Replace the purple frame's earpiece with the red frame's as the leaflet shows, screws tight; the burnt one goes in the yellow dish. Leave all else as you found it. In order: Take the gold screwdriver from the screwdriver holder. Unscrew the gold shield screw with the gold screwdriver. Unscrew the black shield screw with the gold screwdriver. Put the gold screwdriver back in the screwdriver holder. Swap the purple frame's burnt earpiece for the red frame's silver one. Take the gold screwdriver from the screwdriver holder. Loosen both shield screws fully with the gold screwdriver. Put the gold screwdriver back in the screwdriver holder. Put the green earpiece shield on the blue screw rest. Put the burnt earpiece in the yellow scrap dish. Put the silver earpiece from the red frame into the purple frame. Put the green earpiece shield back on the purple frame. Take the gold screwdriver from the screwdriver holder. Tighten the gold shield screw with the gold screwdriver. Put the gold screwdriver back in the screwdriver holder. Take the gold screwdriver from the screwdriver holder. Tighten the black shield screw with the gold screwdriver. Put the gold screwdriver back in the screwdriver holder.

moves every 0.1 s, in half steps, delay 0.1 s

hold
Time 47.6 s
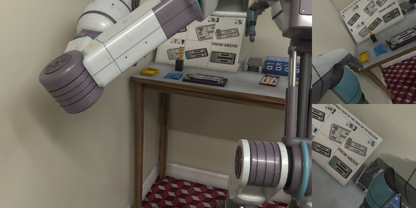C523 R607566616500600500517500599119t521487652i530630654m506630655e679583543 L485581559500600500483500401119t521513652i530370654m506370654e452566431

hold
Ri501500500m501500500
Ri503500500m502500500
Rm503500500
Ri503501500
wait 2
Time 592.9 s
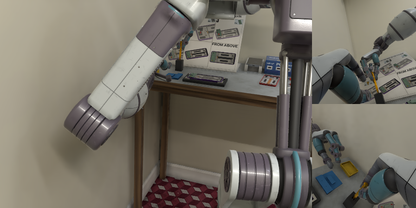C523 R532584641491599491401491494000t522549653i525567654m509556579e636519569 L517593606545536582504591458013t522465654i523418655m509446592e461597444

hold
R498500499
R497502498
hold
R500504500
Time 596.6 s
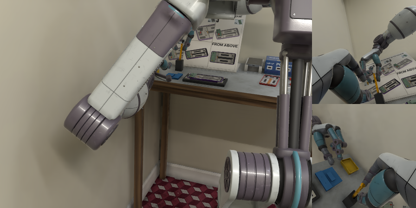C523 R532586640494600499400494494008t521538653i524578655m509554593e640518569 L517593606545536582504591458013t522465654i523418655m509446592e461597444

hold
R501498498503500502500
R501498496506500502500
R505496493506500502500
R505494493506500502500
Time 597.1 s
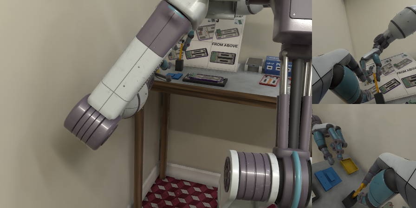C523 R532586639493600501400493493008t521538653i524578655m509554593e642518569 L517593606545536582504591458013t522465654i523418655m509446592e461597444

R505496493506500502500
R503496492506500502500
R503496492506500502500
R502494494506500502500
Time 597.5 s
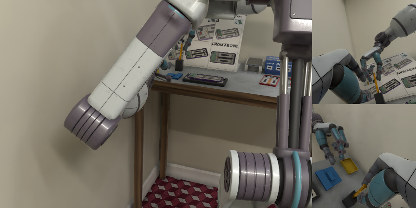C523 R533585638492600506401492493008t521538653i524578655m509554593e647516568 L517593606545536582504591458013t522465654i523418655m509446592e461597444

R502496494506500502500
R502498497506500502500
hold
hold
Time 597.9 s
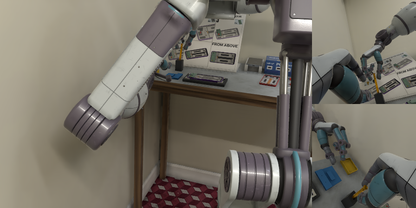C523 R533584637491599511401492493008t521538653i524578655m509554593e651515568 L517593606545536582504591458013t522465654i523418655m509446592e461597444

hold
hold
Rt500503500
Rt500506500i500496500
Rt500506500
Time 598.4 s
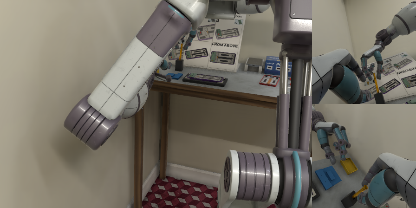C523 R533584637491599511401491493007t521539653i523578655m509554593e651515568 L517593606545536582504591458013t522465654i523418655m509446592e461597444

Rt500505500i500496500
Rt500505500i500496500
Rt500505500i500496500
Rt500503500i501496500
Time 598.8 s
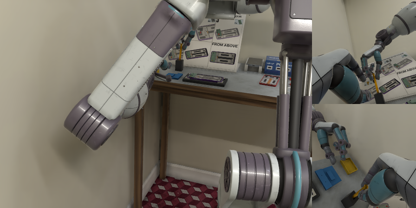C523 R533584637491599511401491493000t521546654i524573655m509554593e651515568 L517593606545536582504591458013t522465654i523418655m509446592e461597444

Rt501504498i501496498m500500499
R500500500t501509496i501491496m500500496
Rt502514495i502487495
Ri502488496m500500496
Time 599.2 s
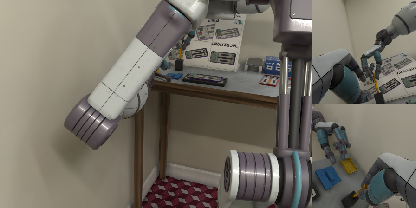C523 R533584637491599511401491493000t521547653i524572654m509554590e651515568 L517593606545536582504591458013t522465654i523418655m509446592e461597444

Rm500500496
Rm500500496
Rm500500496
hold
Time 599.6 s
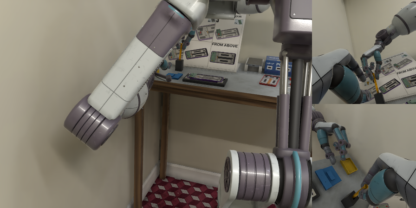C523 R533584637491599511401491493000t521548653i524572654m509554585e651515568 L517593606545536582504591458013t522465654i523418655m509446592e461597444

R500498500t502515495i502486495m500500496
R501492498t502516494i502484494m500500496
R502484497t503517494i503484494
R502480497m500501497
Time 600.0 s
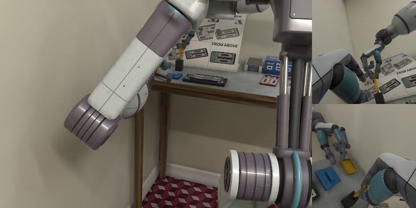C523 R533583637491599511401491493000t521548653i524572654m509555581e651515568 L517593606545536582504591458013t522465654i523418655m509446592e461597444

R501478498
R501476498
R502474497
R502472497
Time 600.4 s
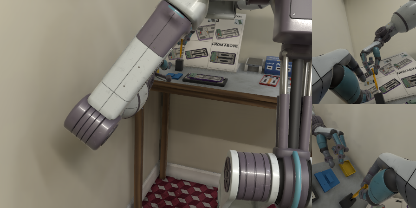C523 R533578636491599511401491493000t521548653i525572654m509556579e652512568 L517593606545536582504591458013t522465654i523418655m509446592e461597444

R502474497
R503482495498500499500
R507490490
R511496484497498498500
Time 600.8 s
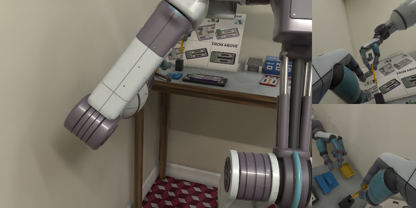C523 R534573635491599510401492493000t521548653i525572654m509556579e654509568 L517593606545536582504591458013t522465654i523418655m509446592e461597444

R518496478494498498500
R520498475494498498500
R524498473494498498500 L502500501
R522500472494498498500 L503500509
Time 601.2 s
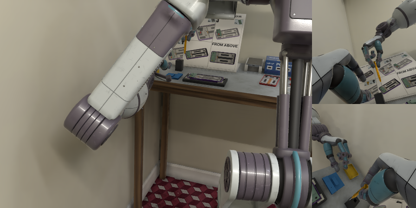C523 R538573630492599507401493492000t521548653i525572654m509556579e658507568 L517593606545536582504591458013t522465654i523418655m509446592e461597444

R519500472494498498500 L505500518
R516502474494498498500 L506500523
R513504475496498499500 L506500526
R512508472496498499500 L507500529
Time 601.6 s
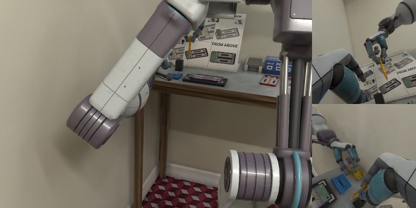C523 R542573624493600503401494491000t521548653i525572654m509556579e663506567 L518593610545536582504591458013t522465654i523418655m509446592e461598447

R514510473496498499500 L508502530
R512510472496498499500 L508502530
R510512475497498498500 L508500530
R507512476497498498500 L510500531
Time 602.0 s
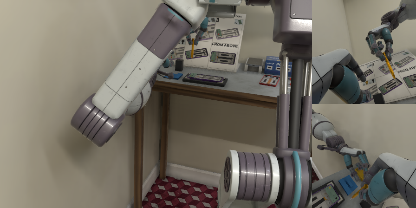C523 R545575618494600501401494490000t521548653i525572654m509556579e667507566 L520593617545536582504591458013t522465654i523418655m509446592e462600454

R504512476 L509502533
R503514478497500500500 L509500533
R504514481497500500500 L510500531
R503516482 L509500528
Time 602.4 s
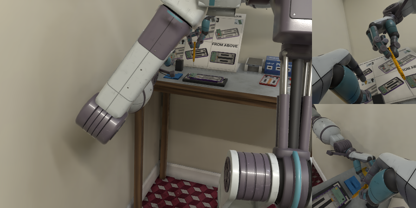C523 R546578613494600499401494489000t521548653i525572654m509556579e670507565 L522594624545536582504591458013t522465654i523418655m509446592e464602461

R500516486498500499500t504516494 L509500526
R499516487 L507500522
R499514487 L506500519
hold
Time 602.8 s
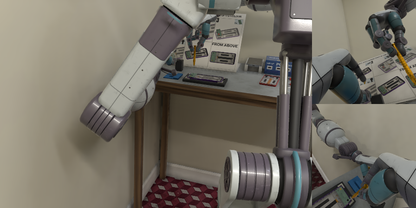C523 R546581610495600498401495489000t522548652i525572654m509556579e671508565 L524594629545536582504591458013t522465654i523418655m509446592e466603467

R501502498 L500500503
hold
hold
hold
R500500500502496501500
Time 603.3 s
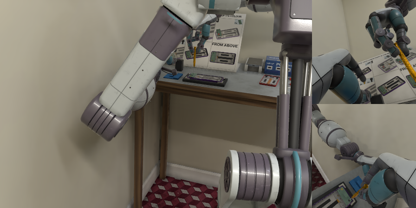C523 R546582609495600498401495489000t522548652i525572654m509556579e671509564 L524594630545536582504591458013t522465654i523418655m509446592e466603468

R500502500
R498504499502494501500
R498504499502494501500
R498504499503494502500
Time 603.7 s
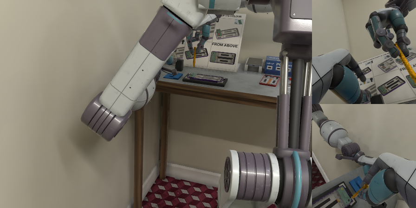C523 R546583609494600499401494485000t522548652i525572654m509556579e671510564 L524594630545536582504591458013t522465654i523418655m509446592e466603468

R500504500
R500502500502498501500
hold
hold
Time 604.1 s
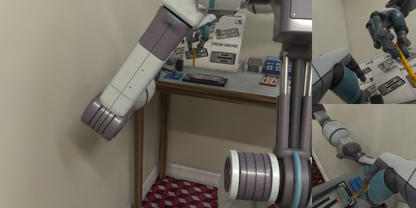C523 R546583609493600501402493483000t522548652i525572654m509556579e671511564 L524594630545536582504591458013t522465654i523418655m509446592e466603468

hold
R500502497500498500500
R500502497500496500500
R501502498500494500500
R500502500500494500500
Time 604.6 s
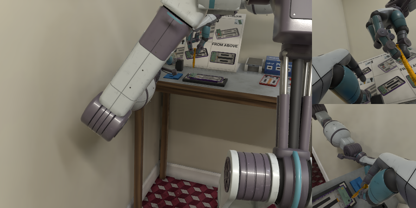C523 R546583609493600500402493481000t522548652i525572654m509556579e671512564 L524594630545536582504591458013t522465654i523418655m509446592e466603468

R500504500
R499504502498496499500
Rt505516494
hold
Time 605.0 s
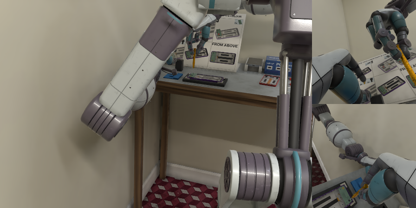C523 R545584609493600500403493477000t522548652i525572654m509556579e670513565 L524594630545536582504591458013t522465654i523418655m509446592e466603468

hold
hold
R501504498501494498500
R501504498500488500500
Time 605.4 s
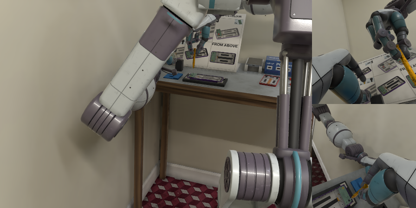C523 R546584609493600500403493477000t522548652i525571654m509556579e670513565 L524594630545536582504591458013t522465654i523418655m509446592e466603468

R500504500500482500500
R499504502500478500500
R497504500500474500500
R499504502500470500500
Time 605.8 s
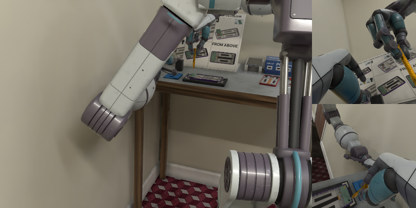C523 R546584609493600499407493463000t523548652i525571654m509556579e667515565 L524594630544536582504591458013t522465654i523418655m509446592e466603468

R500504500501468498500
R500504500501470498500
R500504500498470499500
R500504500498468499500
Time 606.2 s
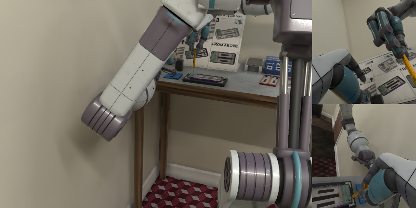C523 R546584609493600498418493444000t523548652i525571654m509556579e661518566 L524594630544536582504591458013t522465654i523418655m509446592e466603468

R497504500500468497500
R497504500501470498500
R498504499501470498500
R500504500500468500500
